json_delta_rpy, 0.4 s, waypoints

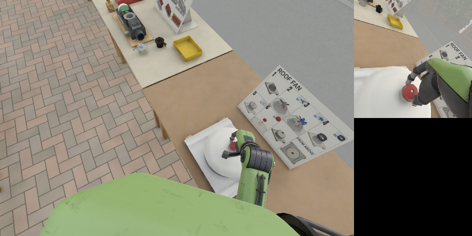R 389 -157 195, 0 0 -100, 100 -1 0, 7, tips -1 32 125, 31 64 126, 6 45 69, -10 41 62. Base. Camera 111 16 878, 44 12 -89, 26 -96 0

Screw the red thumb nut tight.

{"arm": {"position": {"x": -0.2, "y": -0.1, "z": -0.2}, "rotation": {"roll": 0.0, "pitch": 0.1, "yaw": 0.0}, "grip": 0.00, "thumb": {"thumb_x": 8.9, "thumb_y": 8.6, "thumb_z": -0.3}, "index": {"index_x": -4.5, "index_y": -9.8, "index_z": -2.6}, "middle": {"middle_x": 0.0, "middle_y": 0.0, "middle_z": -0.8}, "ring": {"ring_x": 0.0, "ring_y": 0.0, "ring_z": 0.1}}}
